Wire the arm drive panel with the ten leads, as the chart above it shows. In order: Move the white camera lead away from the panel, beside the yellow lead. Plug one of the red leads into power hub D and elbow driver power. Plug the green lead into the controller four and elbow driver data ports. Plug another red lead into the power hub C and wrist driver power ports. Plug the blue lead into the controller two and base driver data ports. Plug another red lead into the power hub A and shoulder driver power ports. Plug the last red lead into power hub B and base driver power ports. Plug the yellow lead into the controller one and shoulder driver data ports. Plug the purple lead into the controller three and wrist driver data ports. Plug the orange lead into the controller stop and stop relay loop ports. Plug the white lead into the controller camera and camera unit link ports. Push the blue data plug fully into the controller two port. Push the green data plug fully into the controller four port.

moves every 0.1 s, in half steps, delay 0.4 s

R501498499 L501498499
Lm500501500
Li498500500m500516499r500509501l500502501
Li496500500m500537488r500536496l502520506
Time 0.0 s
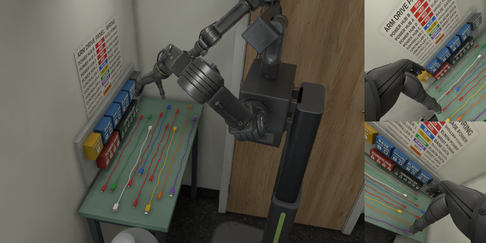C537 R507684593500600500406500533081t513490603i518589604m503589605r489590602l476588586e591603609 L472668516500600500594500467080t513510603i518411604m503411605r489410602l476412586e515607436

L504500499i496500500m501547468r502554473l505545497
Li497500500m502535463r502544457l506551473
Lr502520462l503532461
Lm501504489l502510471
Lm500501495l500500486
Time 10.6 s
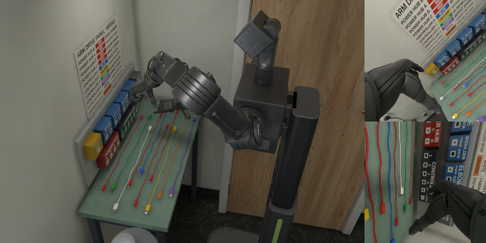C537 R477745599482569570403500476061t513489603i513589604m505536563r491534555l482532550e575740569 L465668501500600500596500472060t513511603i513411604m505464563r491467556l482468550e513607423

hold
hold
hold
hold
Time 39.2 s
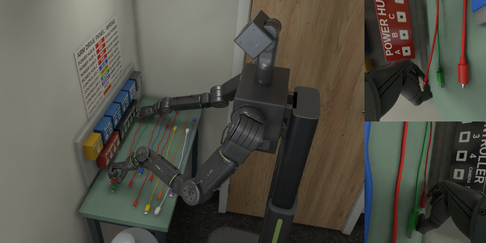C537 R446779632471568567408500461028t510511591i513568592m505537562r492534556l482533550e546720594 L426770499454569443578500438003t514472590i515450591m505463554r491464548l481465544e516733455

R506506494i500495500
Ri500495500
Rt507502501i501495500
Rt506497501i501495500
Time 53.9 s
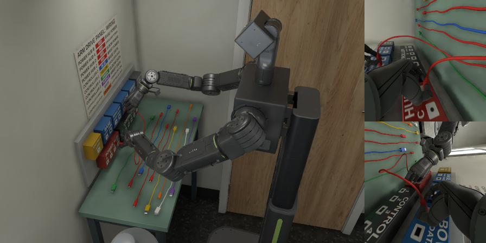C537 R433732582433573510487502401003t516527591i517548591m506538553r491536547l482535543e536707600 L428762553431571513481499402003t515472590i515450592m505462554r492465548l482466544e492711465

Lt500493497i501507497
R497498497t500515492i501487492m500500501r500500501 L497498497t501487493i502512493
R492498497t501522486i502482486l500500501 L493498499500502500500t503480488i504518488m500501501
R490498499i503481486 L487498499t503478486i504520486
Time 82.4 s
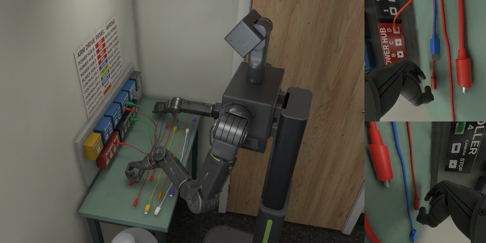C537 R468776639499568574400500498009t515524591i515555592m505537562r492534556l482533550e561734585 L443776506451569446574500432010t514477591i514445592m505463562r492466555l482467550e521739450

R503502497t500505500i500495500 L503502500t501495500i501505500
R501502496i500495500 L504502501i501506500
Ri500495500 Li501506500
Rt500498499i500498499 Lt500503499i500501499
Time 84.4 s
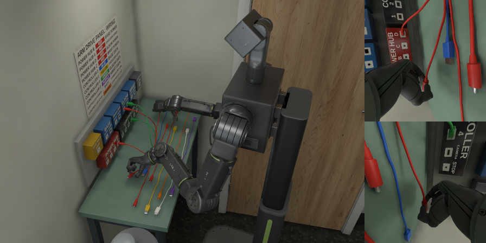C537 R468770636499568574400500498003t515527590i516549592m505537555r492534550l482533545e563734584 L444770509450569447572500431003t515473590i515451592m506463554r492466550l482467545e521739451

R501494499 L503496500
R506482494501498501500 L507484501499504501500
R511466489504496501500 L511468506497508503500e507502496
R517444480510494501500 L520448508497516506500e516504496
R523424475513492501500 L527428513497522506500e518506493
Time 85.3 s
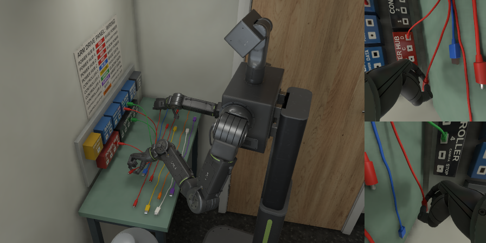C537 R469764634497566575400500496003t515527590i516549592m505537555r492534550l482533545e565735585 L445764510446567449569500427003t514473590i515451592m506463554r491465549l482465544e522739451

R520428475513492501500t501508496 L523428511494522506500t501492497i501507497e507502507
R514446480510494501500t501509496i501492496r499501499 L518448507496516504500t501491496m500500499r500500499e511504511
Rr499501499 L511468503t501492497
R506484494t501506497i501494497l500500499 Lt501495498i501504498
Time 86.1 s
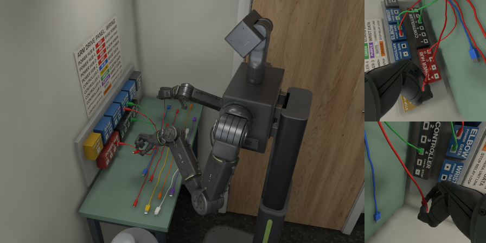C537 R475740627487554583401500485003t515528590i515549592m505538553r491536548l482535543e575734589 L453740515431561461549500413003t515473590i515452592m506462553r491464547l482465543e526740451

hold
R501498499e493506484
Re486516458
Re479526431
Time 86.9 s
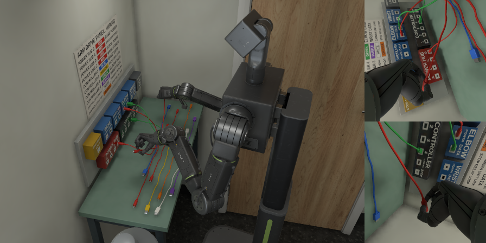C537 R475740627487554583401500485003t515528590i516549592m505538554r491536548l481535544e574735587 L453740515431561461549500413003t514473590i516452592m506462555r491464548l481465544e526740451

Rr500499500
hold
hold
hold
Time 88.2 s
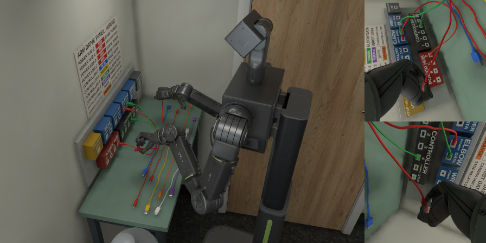C537 R471737622481552583403500478003t515527590i515549592m505538554r491535549l481535544e569738576 L453740519428560465544500410003t514473590i516452592m506462555r491464548l481465544e525740451

R463488472490454487500t501508496i501492496r500500499 L489522540500538500500i501506497m500500498l500500499
R473496490486454483500i502492496 L480528528501538496500t501492496i501507496
R479498499484454482500 L475532520501538493500t501491496i501508496
R480500500484454482500t502509496 L472534514500538492500
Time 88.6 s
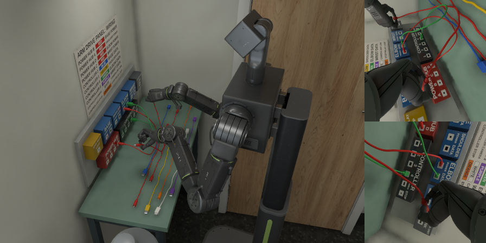C537 R458732607460550577411501454003t514528590i515549592m505538554r491536548l481535544e563735582 L453743530421557479525500403003t515473590i516452592m506462554r491464548l482465544e520739452

R482498501484456482500 L470534513501536490500r500499499
R482500501484456482500 L469532511501534487500
R480498503484456482500 L467532510501532482500
R480498506484454482500 L467532507499528476500
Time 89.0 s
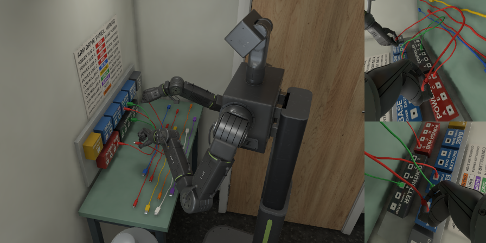C537 R453731605449557564424504436003t514528590i516548592m505538553r491536547l481535543e561730592 L451747535419558494507499400003t515472590i515452591m506462553r491464547l482465543e515736448

R482496510484454484500 L466530506497522472500
R483496514486454486500 L467528504496518467500
R483496517487454487500 L467526507496516467500
R484496516489456489500 L463524506496514467500
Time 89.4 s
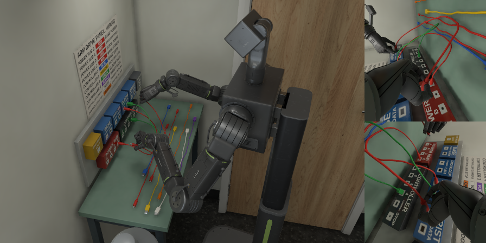C537 R449732605442567547441505419002t515528590i517548592m505538553r491536547l481535543e557723601 L446752538423563508489499401002t515472590i515452591m506462553r491464547l482465543e505731444

R486496514490458490500e442446513 L458524509497512472500
R487496513493466490500e448446513 L453518507499510479500
R492496511494472492500t501507496i500493496m500500499e456448513 L453512507
R494494508494480494500t501506497i500494497e466458509 L463506506
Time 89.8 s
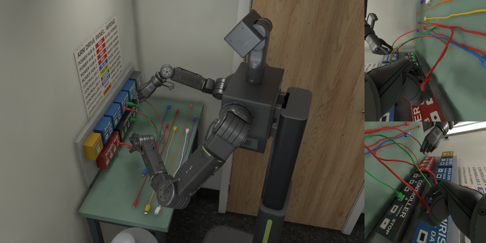C537 R446733606439575527463503407002t515528590i517548592m505538553r491536547l481535543e550715606 L441758540435574515477500403002t515472590i515452591m506462553r491464547l482465543e494724444

Rt501503498i499497498e477472506 L475504503t501493497i501507497
R501496501499494499500m500500501 L487502501t501496498i501504498
Rr500500501l501500501 Lt501497499i501503499m500500501r500500501
Rm500500502 Lr500501501l501500501
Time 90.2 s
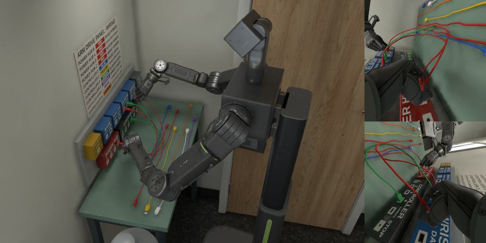C537 R443733608440579509485500401002t515528590i516548592m505538553r491536547l481535543e541706608 L433762541446582517472502404002t515472590i515452591m506462553r491464547l482465543e486718449

hold
Li500504498m500500501
hold
R501498499500500497500 L501498499499500499500
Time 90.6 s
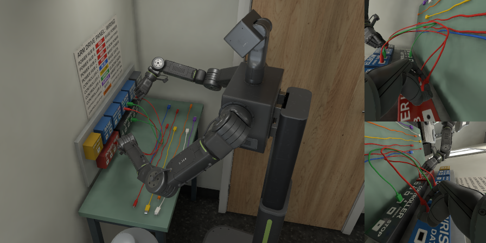C537 R443732608440580506489499401003t515528590i515549592m505538553r491536547l481535543e540704609 L431763542447583518471502404003t515472590i515451592m506462553r491464547l482465543e486717450

R500498497500500489500e482478501 L501498499496498493500
R499500499500502480500 L499498499493498487500
R497500500500502475500e465456501 L497498497493498484500
R497500500501502476500 L496498499493498484500
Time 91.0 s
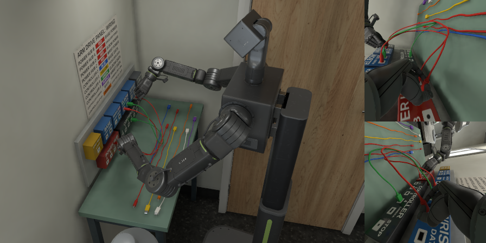C537 R443732608440580506489499401003t516528590i515549592m505538554r491536548l482535544e540704609 L430763542447583518471502404003t515473590i515451592m506462554r492465548l482465544e486717451

R494498500501502482500 L494498500
R492496500e472468494 L492498500
R492496500t500504499e477474494 L489498500
R489498500e480474494 L489498500499500499500
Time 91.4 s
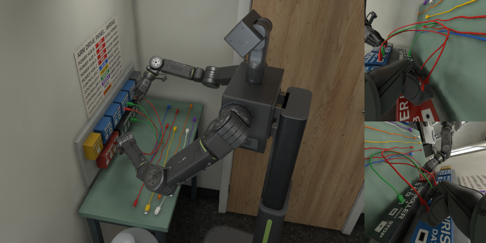C537 R442733608447584506488499401003t516528590i515549592m505538554r491536548l482535544e537701609 L430763542451586515472501404003t515473590i515451592m506462554r492465548l482465544e485716452

R489498500e482478493 L489498500
R490498501e482480493 L490498501
hold
hold
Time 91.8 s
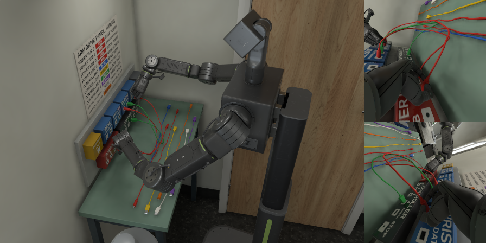C537 R441733609454588507487501401003t516528590i515549592m505538554r491536548l482535544e533696609 L429763542455588513473500404003t515473590i515451592m506462554r492465548l482465544e483715454

R499498499t500504498i501495498 L499498499
Rt500505498m500500499r500500499
Rt500506497i501494497l500500499
Rt500507497i501493497 Lt499495498i501505498
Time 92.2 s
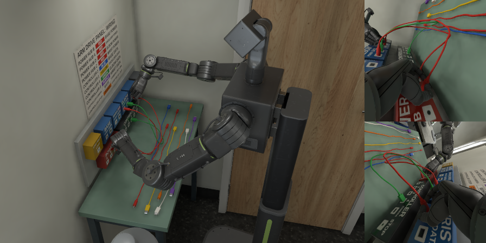C537 R440733609454588507487501401003t516528590i515549592m505538554r491536548l482535544e531693609 L427763542455589512473499404003t515473590i515451592m506462554r492465548l482465544e482714456

R499498499500500503500t500509496i502492496m500500499 L499500499501500501500t499494497i501506497
R499498499501502513500 L499500499503500511500t499493497i501507496m500500499
R499498499504502524500 L499500499506502523500r500499499l500500499
R500498497506502531500 L500500497507502533500t500492496i502508495
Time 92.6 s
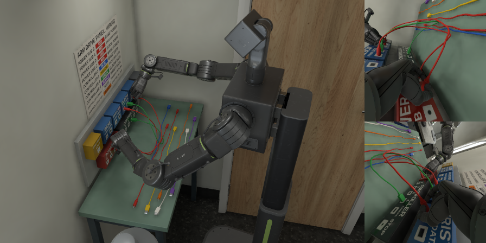C537 R439733609454588507487501401003t516528590i515549592m505538554r491536548l482535544e531693608 L427763542455588512473499404003t516473590i515451592m506462554r492465548l482465544e482714456

R500498497507502535500 L501500499509504537500i502508496m500500499
R501498496507502535500t499507497i500493497r500501499 L500498497507504538500
R500496497506502534500t499506497i500494497 L501498499506504534500t499495498i500505498
R500496497506500525500t499507496i500493496 L501498499504502524500t498497499i499503499
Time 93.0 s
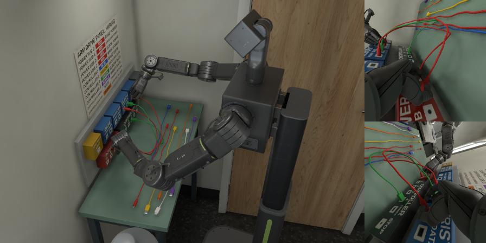C537 R439733609447585508487501401003t516528590i517549592m505538553r491536548l482535543e535696610 L427763542449585514472499404003t515472590i515452591m506462553r492464548l482465543e484716454

Rt499506497i500494497 Lt498495498i499504498m500500501
R500498497501500507500t499507496i500493496 Li501505498
Rt499509496 Lt499493497i501506497
Ri501492496 Li501507497m500500499
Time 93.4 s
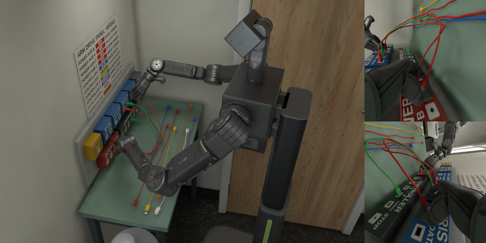C537 R439732609435575511485502401003t516528591i516549592m505538553r492536547l482535543e540700612 L426762542436575517471497404003t516473590i517452591m506462553r492464547l482465543e486718451

Lt499492496i501508496
R499500499t499511495i502490495 L499498499t500489495i502510494
R494500500t500518490i503484490m500500501r500499501 L494500500t501482490i503516489m500500501r500500501l500500501
R490500499500498500500t501522486i504481486 L490500499t502478487i505519486m500500501
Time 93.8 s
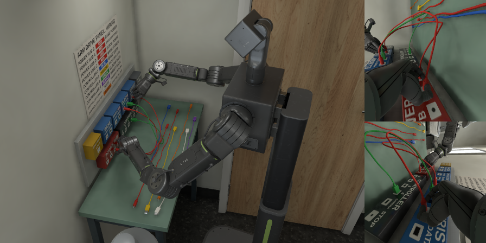C537 R438732609430570512485503401003t516527590i515548592m505538553r492537547l482535543e543702612 L426762542432571518471497404003t515473590i516452591m506462554r492464547l482465543e487719451

R486498500 L489500500500502500500r499500500
R486500500t501522486i504480485m500500499r500501499 L486500500t502478486i504520485r500500499
R483500500500498500500 L483500500500502500500m500500499l500499499
R482500501 L483500500
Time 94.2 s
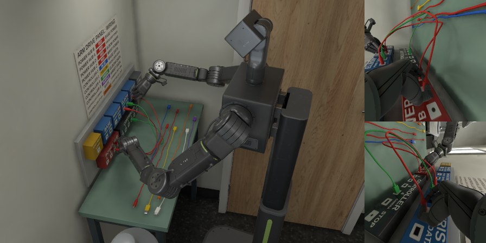C537 R438732609430570512485502401003t516528590i515549592m505538553r492536547l482535543e543702612 L426762542431570518471497404003t515473590i515452591m506462553r492464547l482465543e487719451

R482500501 L482500499
R484502501 L483502500
R486502500
hold
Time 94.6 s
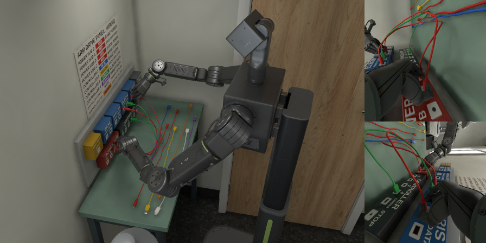C537 R437732610429570511486502401003t517528591i516549592m505538553r492536547l482535543e540701611 L425762542431570519470497405003t517472590i516452591m506462553r492464547l481465543e486718452

hold
hold
R493504499 L494502497
R499504499t499517490i503484490 L499502496t499483490i503516490
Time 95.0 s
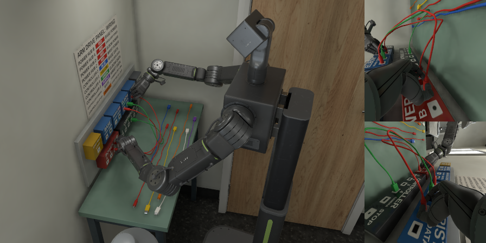C537 R437732610429570511487502401003t517528590i515549591m505538552r492537547l482535543e539701610 L424762543431570519470497405002t517472590i516452591m506462553r492464547l481464543e486718453

R501504499t499506497i501494497 Lt499494497i501506497
Rt500499500i500501500 L501502496t500501500i500499500
R501502499t500498500 L501500496t500502500
R500498497i500502500 L501498496t500503500i500498500
R503492497t500497500i499502500 L501494496t500503500
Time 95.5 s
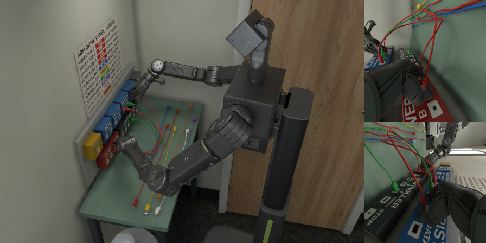C537 R437732610429570511486502401003t517528590i516549592m505538552r492537547l482535543e539701611 L424762543431570519470497405002t517472590i516452591m506462553r492464547l481464543e486718452

R504488496 L504488496t500501500i500499500
R506488497i500501500
Rt499501500i500501500m500499504r500498502l500499503
Rt498502500i500501500m500500505r500499503
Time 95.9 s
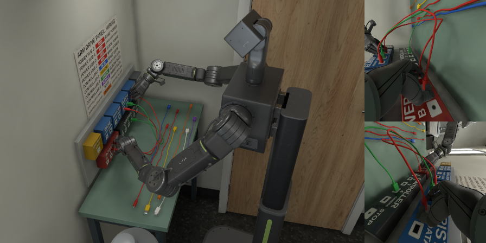C537 R436732610429570511487502401006t517526590i515550591m505538552r492537547l482535543e540702611 L424762542432570519470497405006t517474590i516449591m506462553r492464547l481464543e486718451

Rm500500505r500498505l500498505 L501498499
Rm500500505r500499503l500500503
Rt499500500m500500504r500498503l500500502
R503498497m500499504r500499503l501500501 Lt499500500i499499500m500501503r500501502l500501502
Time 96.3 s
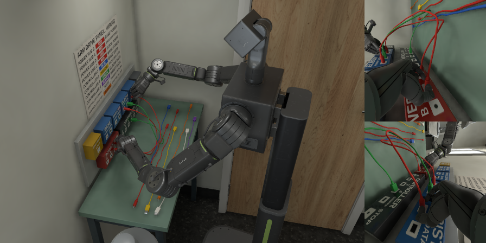C537 R437731610429570511487502401007t517525590i515552591m505537555r492535548l482534544e541701612 L424761542432570519470497405007t517475590i516448591m506462553r492464547l481464543e486718451

Rm500500502l501500501e491508489 Lm500500505r500502503l500501503
Rl500500501e487520476 Lt498499500m500500505r500502505l500501503
Rr500500501l500500501e482530465 Lm500500505r500500504l501502504
R501498496e477534458 Lm500500505r500500502
